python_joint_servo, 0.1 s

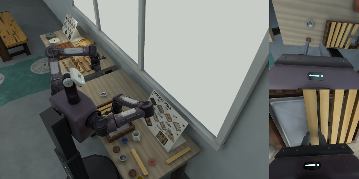R joints 95 28 -112 121 -58 -7 16, 352 -22 72, 2 21 -98, 28 94 20, 29. L joints 148 46 -137 104 -81 35 -62, 464 296 314, 1 0 -100, -28 -96 0, 37. Torso joints 729. Base. Camera -346 -873 1440, 54 49 -69, 67 -75 -1
right.servo_j([1.662, 0.491, -1.960, 2.105, -1.020, -0.130, 0.272])
right.gripper.move(0.029)
left.servo_j([2.587, 0.806, -2.397, 1.817, -1.419, 0.608, -1.082])
left.gripper.move(0.037)
torso.move(0.729)
base.move(0.000, 0.000, 0.000)

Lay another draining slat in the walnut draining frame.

right.servo_j([1.650, 0.489, -1.968, 2.097, -1.011, -0.141, 0.263])
right.gripper.move(0.000)
